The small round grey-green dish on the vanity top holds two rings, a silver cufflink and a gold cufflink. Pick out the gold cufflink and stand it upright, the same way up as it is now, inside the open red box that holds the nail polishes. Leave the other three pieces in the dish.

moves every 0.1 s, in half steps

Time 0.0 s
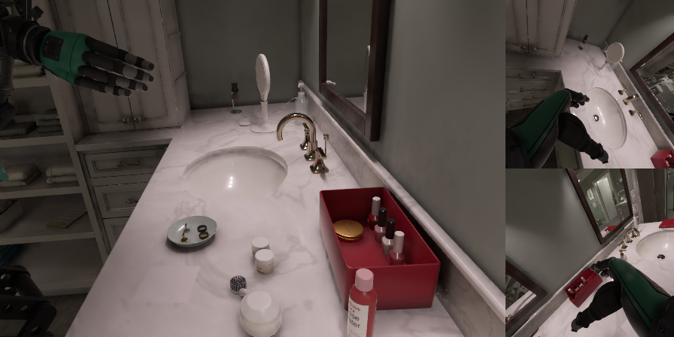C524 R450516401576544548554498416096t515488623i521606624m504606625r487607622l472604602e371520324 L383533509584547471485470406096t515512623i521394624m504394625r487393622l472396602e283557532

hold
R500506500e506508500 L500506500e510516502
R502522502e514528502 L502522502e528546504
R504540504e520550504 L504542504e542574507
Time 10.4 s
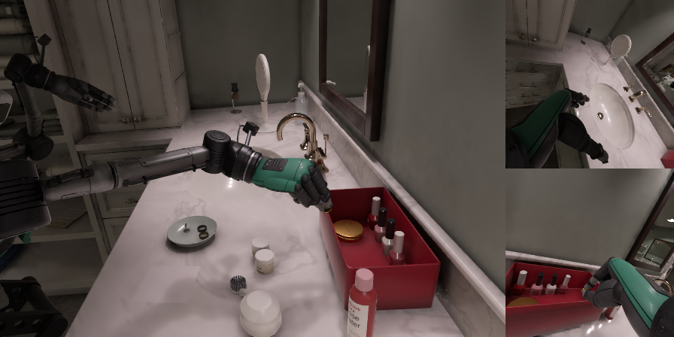C524 R530581390560580499570447452000t515540625i516553626m506545564r490542558l478541552e418549347 L383550509584547471485469406096t515512623i521394624m504394625r487393622l472396602e304589534

R599506462
R595524463502500502500
R585542467502500512500
R560558479502502522500
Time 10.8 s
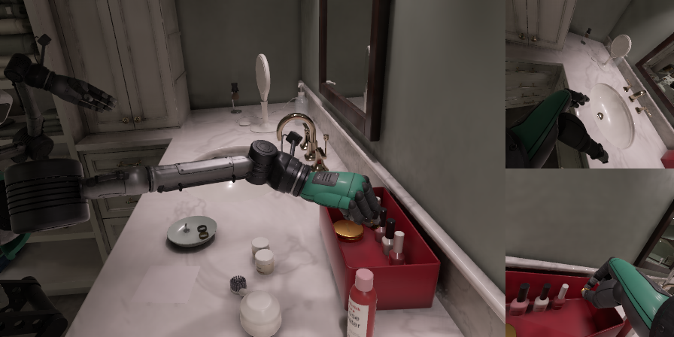C524 R549587383555584499573452451000t515540625i516554626m506545564r490542558l478541552e426553357 L383550509584547471485469406096t515512623i521394624m504394625r487393622l472396602e304589534

R534564493502502530500
R518566500501500534500
R512564500501500536500
R510562500502500532500
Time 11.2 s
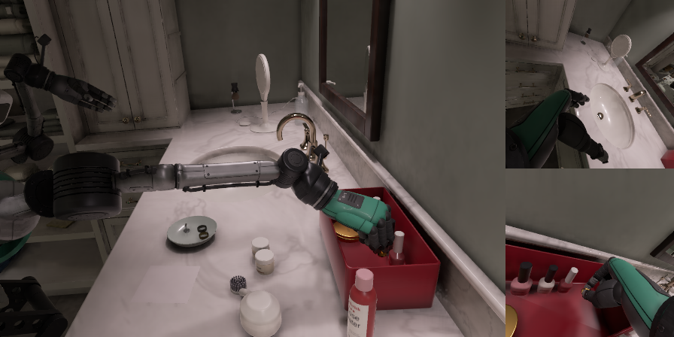C524 R552602383532595500582472451000t515540625i516553626m506545564r490542558l478541552e433557370 L383550509584547471485469406096t515512623i521394624m504394625r487393622l472396602e304589534

R508556502500500524500
R504548502500500516500
R500536500500500508500t501506498i501493498m500500501
R500524498i501494498m500499502r500500501l500500501
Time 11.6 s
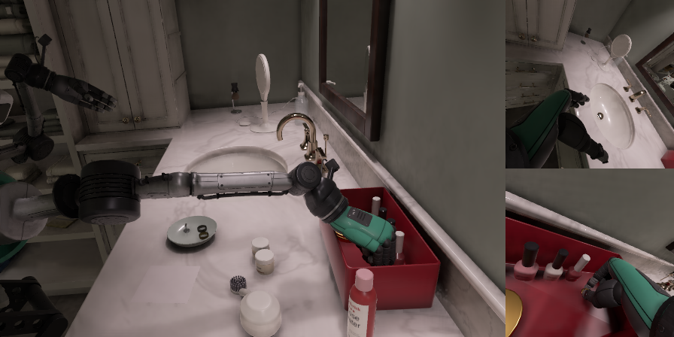C524 R553612383522598499585481451000t515540625i516554626m506545565r490542558l478541552e437564379 L383550509584547471485469406096t515512623i521394624m504394625r487393622l472396602e304589534

R500514498500500500500r500500502
R500508500m500499502l501500502
Rm500500502
hold
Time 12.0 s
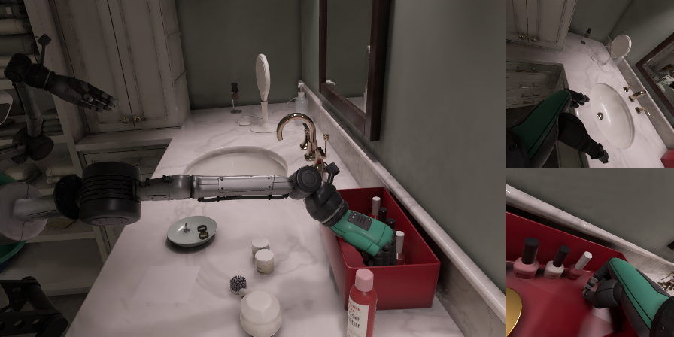C524 R553613383522598500585481451000t515540624i516554626m506544567r490542560l479541554e437565379 L383550509584547471485469406096t515512623i521394624m504394625r487393622l472396602e304589534

hold
Rt501502499i501496499
Rt500499500i500499500m500500499
Ri500501500
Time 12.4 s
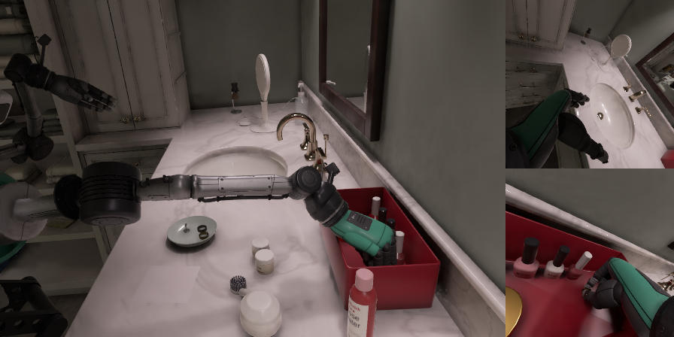C524 R553613383522598499585481451000t515539624i516555627m506544567r490542560l479541554e437565379 L383550509584547471485469406096t515512623i521394624m504394625r487393622l472396602e304589534

Rt500498500i500501500
Rt500498500i500502499
Rt500497500i499505500
Rt500492500i498513499m500500503r500500502l500499502
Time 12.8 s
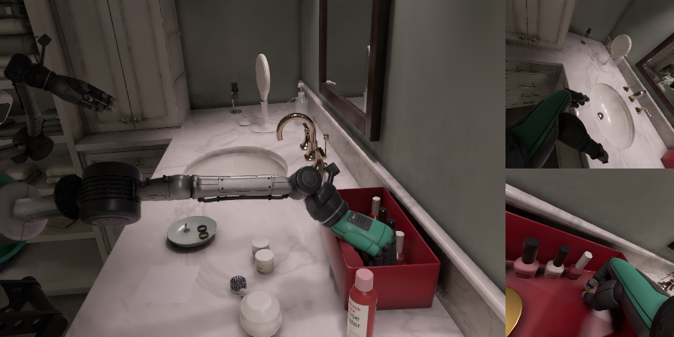C524 R553613383522598500585481451000t515536625i516554626m506544567r490542560l479541554e437565379 L383550509584547471485469406096t515512623i521394624m504394625r487393622l472396602e304589534

Rt500489499i498519498m500500505r500499504l500498503
Rt500489500i499511498m500500506r500499505
Rt500491500i500503500m500500502r500499503l500499502
Ri500496500m500500502r500500502l500500502
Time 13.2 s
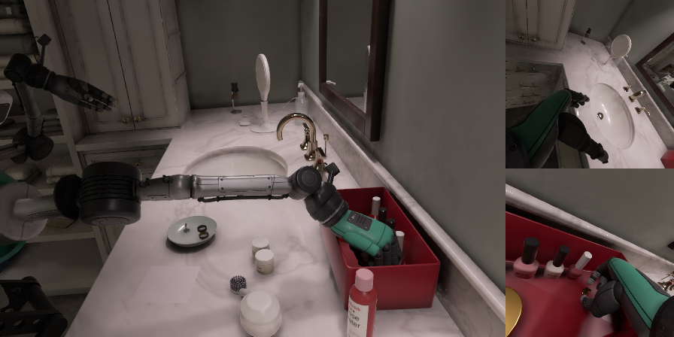C524 R553613383522598500585481451014t515527624i515568625m507544572r491540565l479539558e437565379 L383550509584547471485469406096t515512623i521394624m504394625r487393622l472396602e304589534

Ri500496500
Rr500500501
Rm500500501l500500501
Rt499498501
hold
Rt499499501
Rt499499501
hold
Rt499499501
R500496500
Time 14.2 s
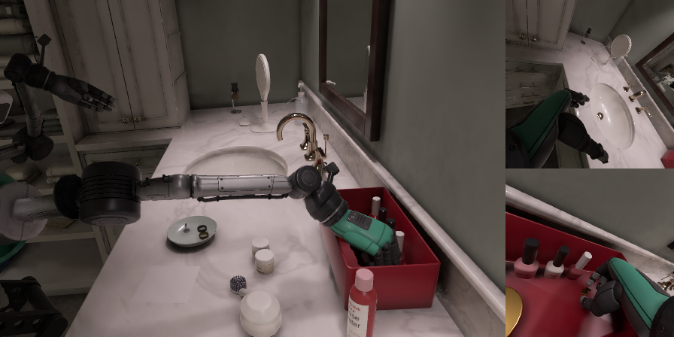C524 R553613383522598500585481451012t515527625i515565625m507544574r491540566l478539560e437565379 L383550509584547471485469406096t515512623i521394624m504394625r487393622l472396602e304589534

R500484500
R500468500500500494500t500501500
R498452500500500486500t500502499
R492438498500500478500t501503499
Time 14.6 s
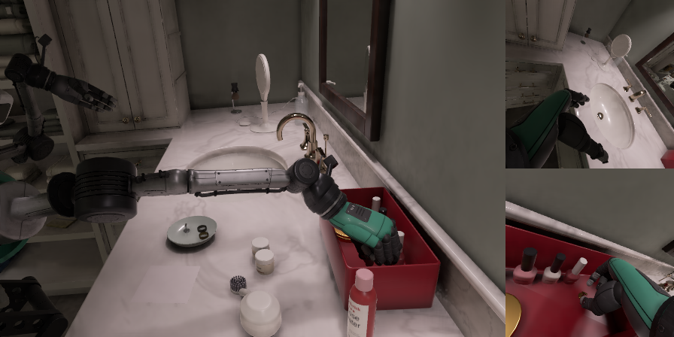C524 R553607383526596500584477451012t515527625i515565625m507544574r491540566l478539560e436561376 L383550509584547471485469406096t515512623i521394624m504394625r487393622l472396602e304589534

R488426500500500472500e473458440
R484420502498498468500
R482414504499498466500
R472418502500500468500
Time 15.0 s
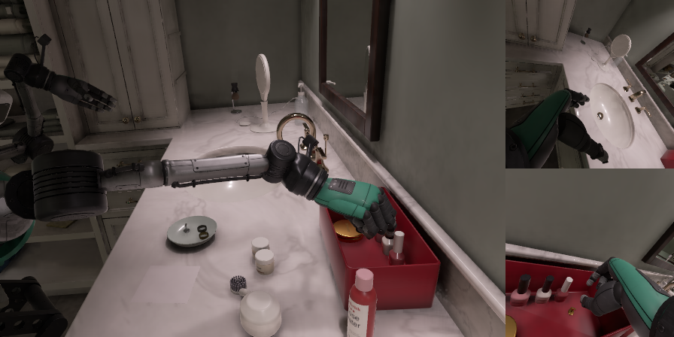C524 R551590383548588499577458452010t515529624i515565625m507544574r491540566l478539560e429553363 L383550509584547471485469406096t515512623i521394624m504394625r487393622l472396602e304589534

R460428499500500472500
R450444501500500474500
R448460501500500476500
R450472501498500482500
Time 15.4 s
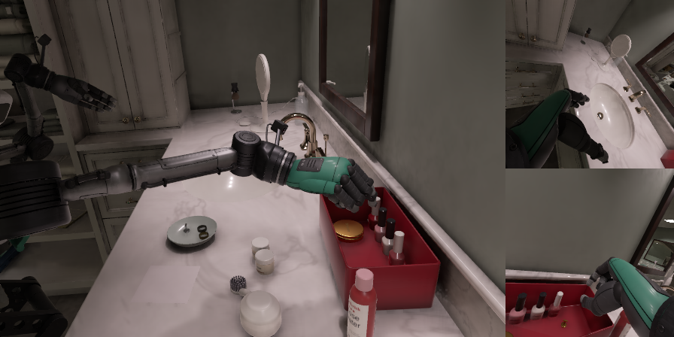C524 R541576383565576500566444451010t515529624i515565625m507544574r491540566l478539560e421551350 L383550509584547471485469406096t515512623i521394624m504394625r487393622l472396602e304589534

R458480501498500486500
R470488500500500490500
R486496498
hold
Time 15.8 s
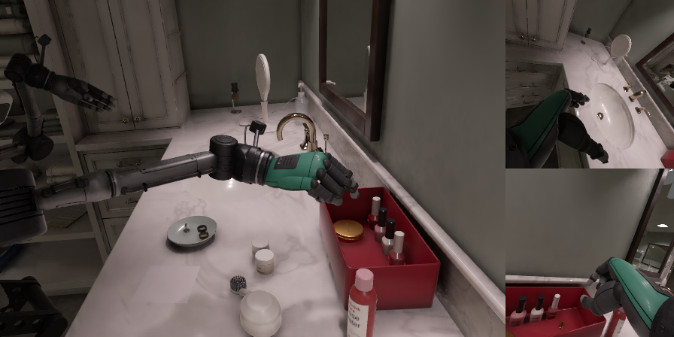C524 R535573383571571500562438451010t515529624i515565625m507544574r491540566l478539560e417551345 L383550509584547471485469406096t515512623i521394624m504394625r487393622l472396602e304589534

hold
hold
hold
hold
